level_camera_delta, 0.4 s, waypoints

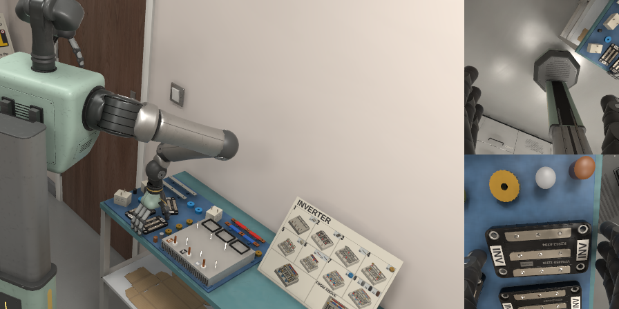R -137 1212 1563, 0 100 -1, -74 -1 -68, 122, tips 0 -71 145, 23 69 147, 0 69 147, -23 69 147. L -524 692 1795, 0 100 0, 94 0 -33, 126, tips 0 76 145, 23 -74 147, 0 -74 147, -23 -74 147. Base. Camera 1239, 7 49 87, 99 -14 0

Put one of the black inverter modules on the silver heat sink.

R500504500500500500497t500502500i500498500m500498500r500498500 L500500500500500500500 B500500500
